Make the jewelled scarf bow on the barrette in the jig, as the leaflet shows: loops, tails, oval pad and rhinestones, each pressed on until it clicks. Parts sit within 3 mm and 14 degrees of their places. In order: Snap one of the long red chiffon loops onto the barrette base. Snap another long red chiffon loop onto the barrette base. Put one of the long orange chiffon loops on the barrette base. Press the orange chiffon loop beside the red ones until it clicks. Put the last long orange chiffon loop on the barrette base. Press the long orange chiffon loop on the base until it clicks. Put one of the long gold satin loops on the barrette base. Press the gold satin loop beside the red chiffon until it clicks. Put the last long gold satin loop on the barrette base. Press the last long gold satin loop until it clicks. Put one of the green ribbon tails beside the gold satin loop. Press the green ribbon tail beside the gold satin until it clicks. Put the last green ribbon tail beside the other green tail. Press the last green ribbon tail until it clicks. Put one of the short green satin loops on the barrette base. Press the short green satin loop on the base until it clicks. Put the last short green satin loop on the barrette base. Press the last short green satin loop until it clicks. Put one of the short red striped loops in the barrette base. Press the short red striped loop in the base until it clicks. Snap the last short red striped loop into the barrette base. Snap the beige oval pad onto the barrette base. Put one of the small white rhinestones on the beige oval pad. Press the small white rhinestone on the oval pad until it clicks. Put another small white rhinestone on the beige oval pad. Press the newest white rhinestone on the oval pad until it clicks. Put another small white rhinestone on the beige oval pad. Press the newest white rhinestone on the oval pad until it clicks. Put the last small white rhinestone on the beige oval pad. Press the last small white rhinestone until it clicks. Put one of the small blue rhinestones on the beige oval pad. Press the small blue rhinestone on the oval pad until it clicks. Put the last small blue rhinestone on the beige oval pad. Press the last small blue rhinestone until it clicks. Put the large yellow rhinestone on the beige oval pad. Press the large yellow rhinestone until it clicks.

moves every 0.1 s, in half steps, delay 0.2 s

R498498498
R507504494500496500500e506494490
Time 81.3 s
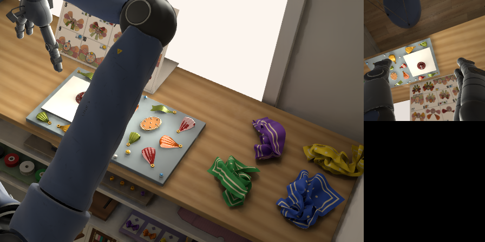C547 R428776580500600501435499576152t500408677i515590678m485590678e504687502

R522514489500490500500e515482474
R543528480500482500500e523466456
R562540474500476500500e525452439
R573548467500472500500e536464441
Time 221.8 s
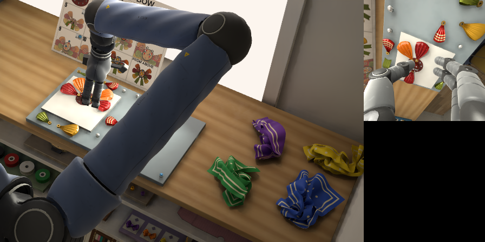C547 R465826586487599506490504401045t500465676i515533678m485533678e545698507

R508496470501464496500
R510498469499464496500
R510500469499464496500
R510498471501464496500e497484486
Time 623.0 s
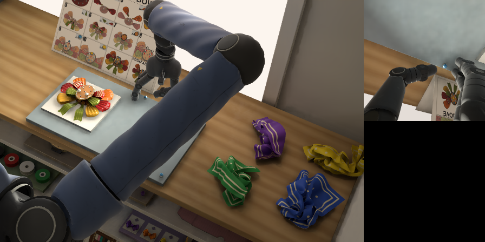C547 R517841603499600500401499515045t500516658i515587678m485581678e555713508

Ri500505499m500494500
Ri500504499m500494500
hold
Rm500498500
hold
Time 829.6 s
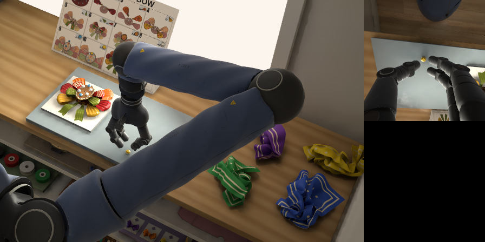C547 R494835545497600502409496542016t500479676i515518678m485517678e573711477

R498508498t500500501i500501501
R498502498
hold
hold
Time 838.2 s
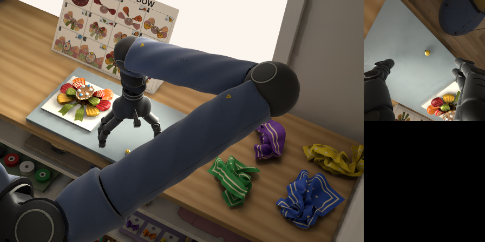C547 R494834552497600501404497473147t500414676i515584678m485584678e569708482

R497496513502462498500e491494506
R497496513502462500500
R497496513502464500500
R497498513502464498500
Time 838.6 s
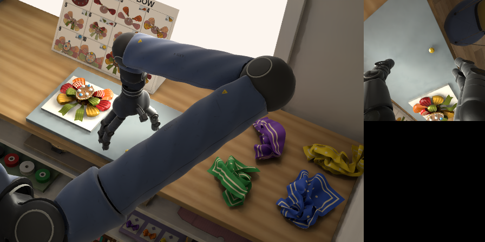C547 R494833555497600501415498447147t500414676i515584678m485584678e567706483

R497500513502462498500e490494512
R494502512500462498500
R494502512500464500500
R495502513502464500500
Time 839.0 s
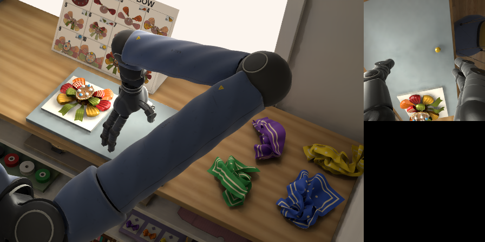C547 R494833558498600500433499426147t500414676i515584678m485584678e565705486

R497500513502464498500
R497500513502462498500e492494510
R497502513502462500500
R499502513502462500500
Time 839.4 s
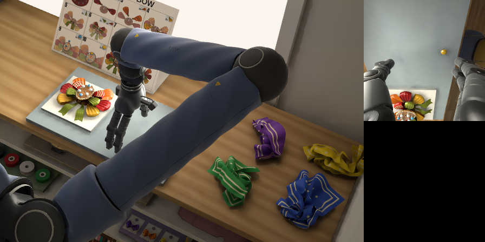C547 R493834561499600500456500410147t500414676i515584678m485584678e563704489

R499504513502464498500
R497504513502464498500
R494504512502466498500e492496510
R496502511502470500500
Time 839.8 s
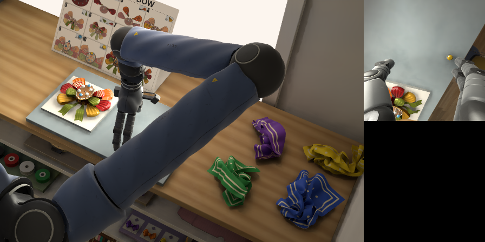C547 R493836564499600501483501401147t500414676i515584678m485584678e562704491

R495500507500478500500
R498500502500486500500
hold
R498498500
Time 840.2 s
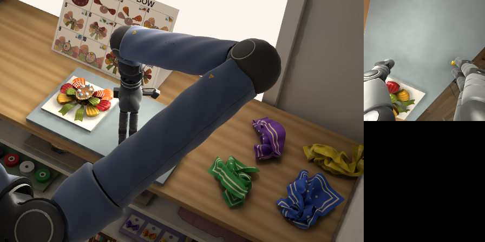C547 R493836566499600501501501400147t500414676i515584678m485584678e560703493

hold
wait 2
Rt500505501i500502501m500496500
Rt500519506
Rt500519505i500502500m500496499
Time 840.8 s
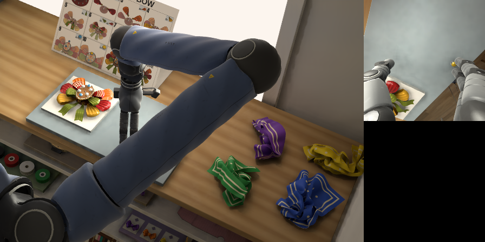C547 R493836566499600501501501400147t500415677i515585678m485583678e560703493

Rt500516503i500505499m500496499
Rt500508501m500497500
Rt500506500i500505499
Rt500506499i500503499
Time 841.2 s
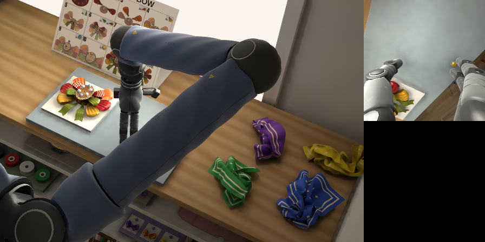C547 R493836566499600501501501400126t500435682i515590678m485577678e560703492

Rt500506499
Rt500506499i500501500
Rt500507499
Rt500507499
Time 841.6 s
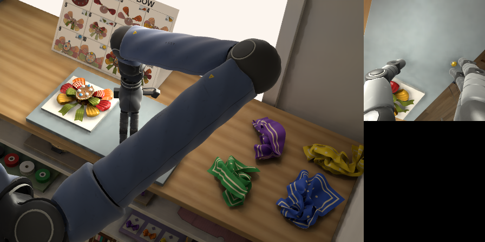C547 R493836566499600501501501400120t500442681i515593677m485577678e560703492

Rt500507499
Rt500506498
R496500501t500506498
R496504501t500506498
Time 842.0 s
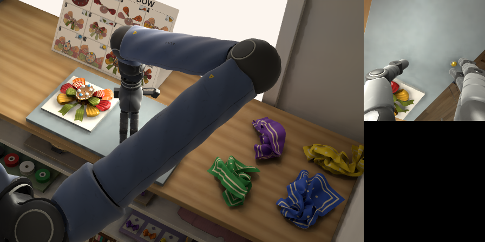C547 R493836566499600501501501400112t500451679i515593677m485577678e560703492

R496508501t500506498
R498508498t500506498
R498506498t500505498
R498504498
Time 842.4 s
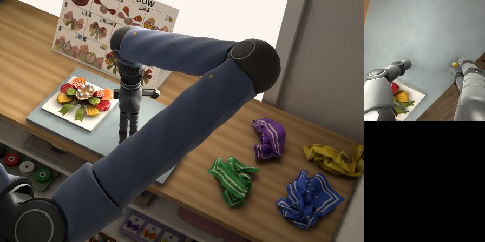C547 R493838566499600501501501400104t500458677i515593677m485577678e560705494

hold
hold
Rt500499500
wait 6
R496500501
hold
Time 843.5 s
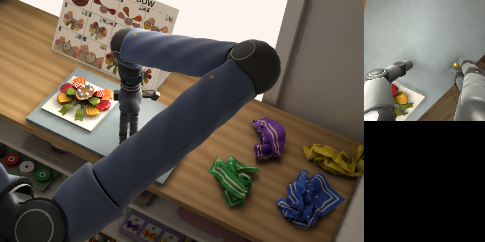C547 R493839566499600501501501400102t500461675i515593677m485577678e561705494

R498500500
R498500500
R498502498
R498502498
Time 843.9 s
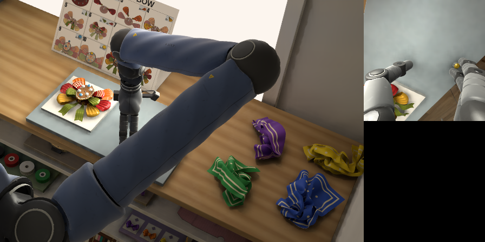C547 R493840567499600501501501400102t500461675i515593677m485577678e561705494

R498502498
R496502501
Ri500499500
Rm500499499
